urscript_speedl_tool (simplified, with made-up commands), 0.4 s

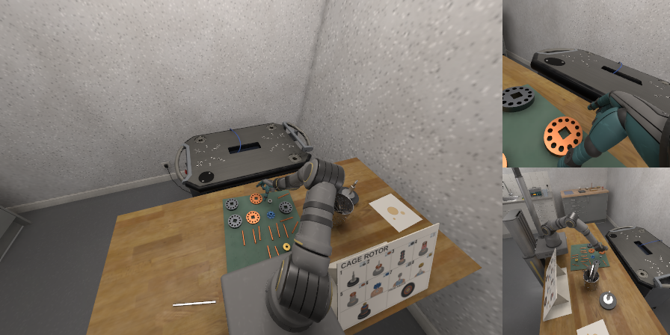R 53 751 557, -45 88 -18, -39 -1 92, 60, tips 13 -10 103, 13 88 104, 5 37 62. Base. Camera 817, 0 71 71, 100 0 0

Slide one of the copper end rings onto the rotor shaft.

speedl(in_tool([0.020, 0.000, 0.076, 0.00, 0.00, 0.00]), a=5)
rq_move(65)
set_thumb([0.000, 0.000, 0.000])
set_index([0.000, 0.000, 0.000])
set_middle([0.000, 0.000, 0.000])
set_base([0.000, 0.000, 0.000])
